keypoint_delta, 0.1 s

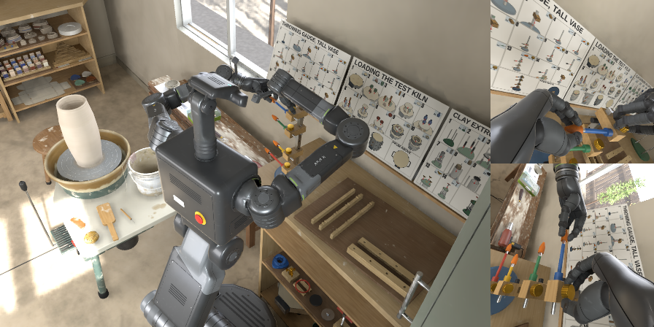R 176 923 1327, 45 89 6, -14 0 99, 18, tips 15 30 124, 24 64 126, 6 63 125, -10 41 57, -22 41 51. L 107 954 1439, 52 31 -80, -84 0 -55, 8, tips 15 -35 125, 24 -56 126, 6 -59 125, -10 -43 56, -22 -41 51. Base. Camera 1315, 0 67 74, 100 0 0

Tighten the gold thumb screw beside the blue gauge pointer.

R498500507498498501509498472t501510497i499493498m500497499r500502499l500500500 L500499500506501505493501496t502488496i498508497m500504498r500500500l500500501 B500500500
